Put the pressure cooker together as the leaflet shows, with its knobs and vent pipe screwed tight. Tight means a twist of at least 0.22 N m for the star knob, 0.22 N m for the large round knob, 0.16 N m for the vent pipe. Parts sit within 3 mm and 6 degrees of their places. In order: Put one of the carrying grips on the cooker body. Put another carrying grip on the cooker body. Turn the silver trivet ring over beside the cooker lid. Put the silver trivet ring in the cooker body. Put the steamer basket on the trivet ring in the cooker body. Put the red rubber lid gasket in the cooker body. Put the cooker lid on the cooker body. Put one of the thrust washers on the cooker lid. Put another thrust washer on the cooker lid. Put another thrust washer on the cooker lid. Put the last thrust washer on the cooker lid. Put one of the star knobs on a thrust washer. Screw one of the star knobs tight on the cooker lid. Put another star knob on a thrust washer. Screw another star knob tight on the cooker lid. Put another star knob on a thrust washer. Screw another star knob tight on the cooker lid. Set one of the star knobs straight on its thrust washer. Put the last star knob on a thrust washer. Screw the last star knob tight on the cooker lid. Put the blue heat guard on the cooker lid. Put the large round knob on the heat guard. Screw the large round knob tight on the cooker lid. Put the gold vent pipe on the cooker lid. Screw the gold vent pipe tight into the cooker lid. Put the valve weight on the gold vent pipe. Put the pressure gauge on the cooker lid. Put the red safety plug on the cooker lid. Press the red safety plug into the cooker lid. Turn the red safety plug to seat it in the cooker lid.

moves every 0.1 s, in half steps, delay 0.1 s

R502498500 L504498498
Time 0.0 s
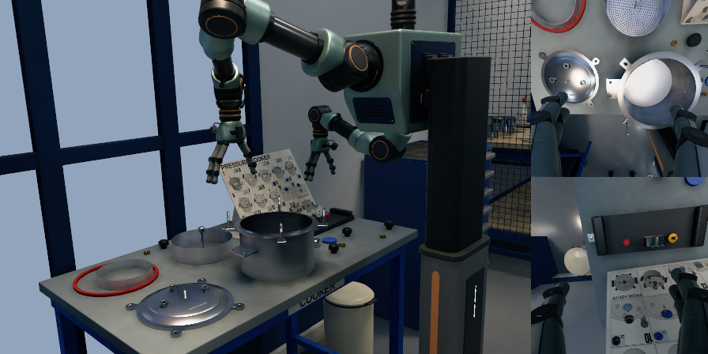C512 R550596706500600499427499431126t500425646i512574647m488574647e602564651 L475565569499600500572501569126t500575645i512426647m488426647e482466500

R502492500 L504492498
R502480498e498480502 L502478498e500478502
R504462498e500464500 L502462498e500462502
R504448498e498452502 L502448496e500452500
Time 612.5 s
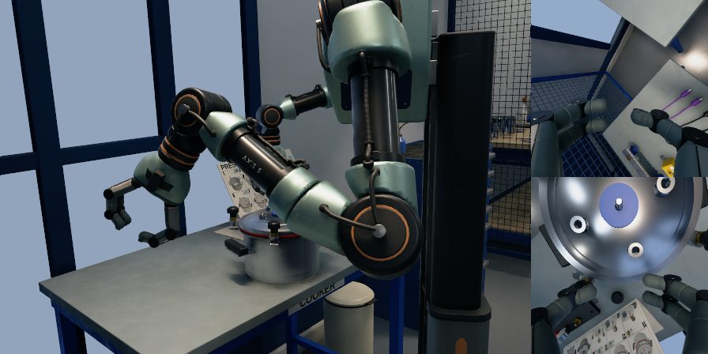C512 R503588607502600496403501476053t500464633i512535635m488535634e576505617 L444562433443581512579559484025t500522630i512480631m488480630e536552388

R487510605504462504500
R487524599508462505500
R490546591508462505500
R491566574504464502500
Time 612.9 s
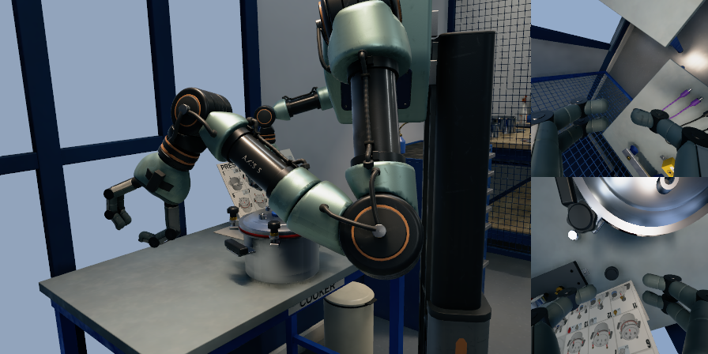C512 R499591630501600497412499452053t500464633i512535635m488535634e573510616 L444562433443581512579559484025t500522630i512480631m488480630e536552387

R496586546502468500500
R498592522502472500500
R501584506504480500500
R502572498504486500500
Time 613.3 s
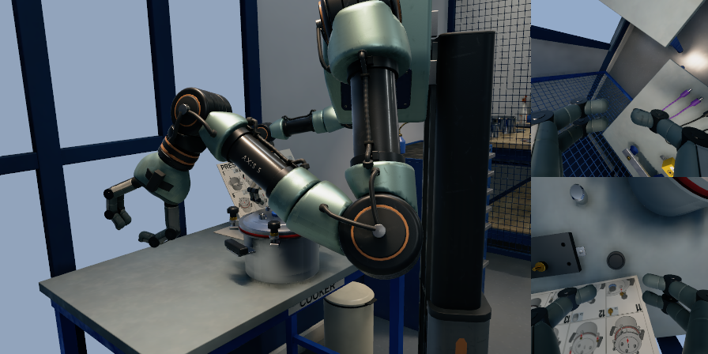C512 R497607641500600497426498433053t500464633i512535635m488535634e566529607 L444562433443581512579558484025t500522630i512480631m488480630e536552388

R503552494502492500500
R503534494
R502518496
R500504498
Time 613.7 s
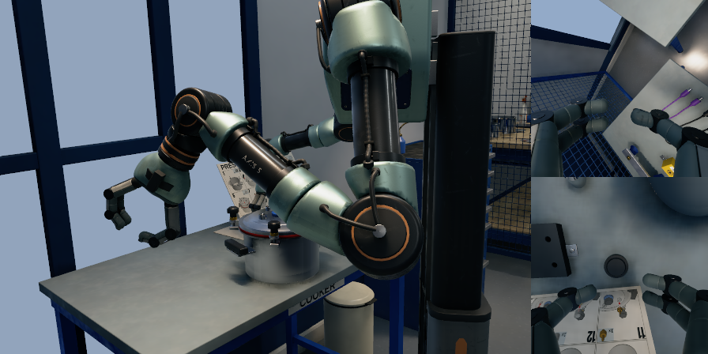C512 R497619641500600498431499428053t500464633i512535635m488535634e562536601 L444562433443581512579559484025t500522630i512480631m488480630e536552387

hold
hold
hold
Rt500495504i500505504m500505504
Rt500484511i500517511m500517511
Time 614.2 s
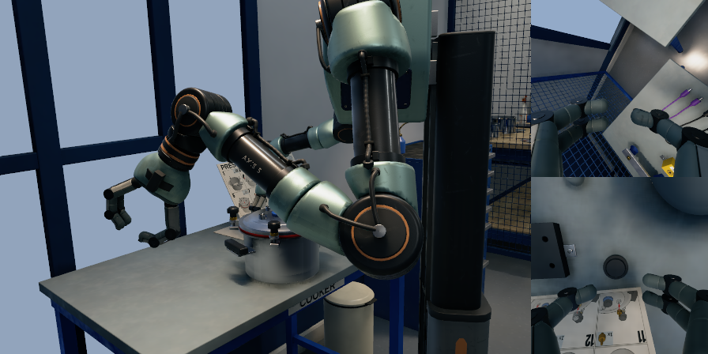C512 R497620641500600498431499428053t500464633i512535635m488535634e561536600 L444562433443581512579559484025t500522630i512480631m488480630e536552387

Rt500472512i500527512m500527512
Rt500469507i500531507m500531507
Rt500478502i500518503m500518503
Rt500489499i500510500m500509500
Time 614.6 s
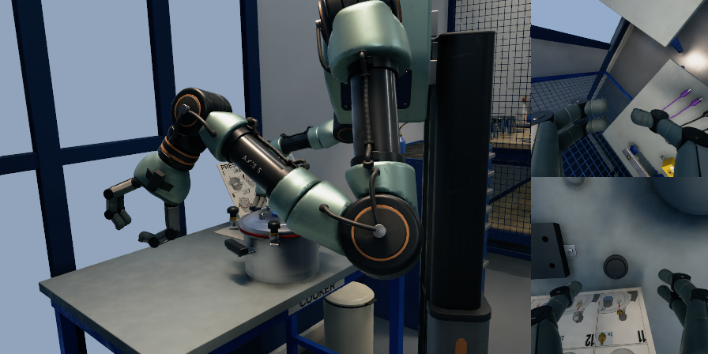C512 R497620641500600498431499428109t500437646i512563647m488563647e561536600 L444562433443581512579559484025t500522630i512480631m488480630e536552388

Rt500496499i500504499m500504499
Rm500503499
R502498498t500504500i500497500m500497500
R500502496t500513500i500488500m500488500
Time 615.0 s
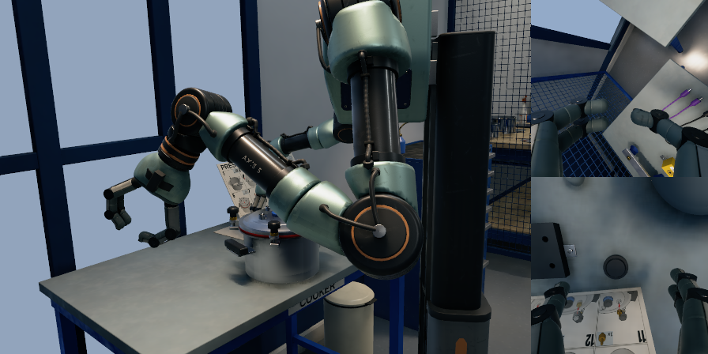C512 R497620641500600498431499428126t500425645i512573647m488573647e561536600 L444562433443581512579559484025t500522630i512480631m488480630e536552388

R496508496i500488500m500488500
R496510496t500510499i500490499m500490499
R498510496t500507500i500490500m500489500
R502506498t500505500i500489500m500489500
